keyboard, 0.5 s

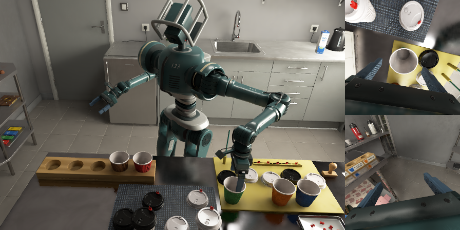R -436 813 1402, -70 38 -60, -65 0 76, 110. L 271 761 783, 0 100 0, 2 0 100, 105. Base. Camera 898, 1 52 85, 100 -3 0

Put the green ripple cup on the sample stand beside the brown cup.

L> d1 f15 w3
